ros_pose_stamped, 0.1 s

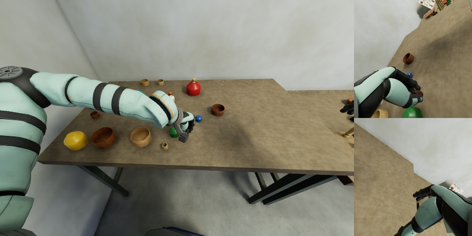R 478 -355 200, 0 1 -100, 93 -38 0, 81, tips 13 -10 103, 18 89 104, 3 89 105. L 483 55 71, 3 -1 -100, -88 47 -3, 6, tips 13 -29 105, 20 -49 106, 6 -48 106. Base. Head 12 32. Camera 196 18 430, 69 18 -70, 20 -98 -5
right_pose: {position: {x: 0.4777, y: -0.3551, z: 0.2001}, orientation: {x: -0.829, y: -0.559, z: -0.002, w: 0.003}}
right_gripper: {position: 0.0806}
right_thumb: {thumb_x: 0.0126, thumb_y: -0.0103, thumb_z: 0.1033}
right_index: {index_x: 0.0178, index_y: 0.0890, index_z: 0.1043}
right_middle: {middle_x: 0.0034, middle_y: 0.0895, middle_z: 0.1053}
left_pose: {position: {x: 0.4829, y: 0.0553, z: 0.0714}, orientation: {x: -0.512, y: 0.859, z: -0.013, w: 0.010}}
left_gripper: {position: 0.0062}
left_thumb: {thumb_x: 0.0129, thumb_y: -0.0293, thumb_z: 0.1047}
left_index: {index_x: 0.0203, index_y: -0.0485, index_z: 0.1061}
left_middle: {middle_x: 0.0058, middle_y: -0.0477, middle_z: 0.1060}
base: {forward: 0.0000, left: 0.0000, turn_left: 0.000}
head: {pan: 0.211, tilt: 0.563}

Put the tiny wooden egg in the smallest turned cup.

right_pose: {position: {x: 0.4776, y: -0.3553, z: 0.2001}, orientation: {x: -0.829, y: -0.559, z: -0.002, w: 0.003}}
right_thumb: {thumb_x: 0.0126, thumb_y: -0.0102, thumb_z: 0.1033}
left_pose: {position: {x: 0.4578, y: 0.1003, z: 0.0710}, orientation: {x: -0.509, y: 0.861, z: -0.011, w: 0.005}}
left_gripper: {position: 0.0000}
left_thumb: {thumb_x: 0.0136, thumb_y: -0.0373, thumb_z: 0.1024}
left_index: {index_x: 0.0192, index_y: -0.0437, index_z: 0.1046}
left_middle: {middle_x: 0.0056, middle_y: -0.0449, middle_z: 0.1043}
base: {forward: -0.0002, left: -0.0002, turn_left: 0.000}
head: {pan: 0.212, tilt: 0.564}
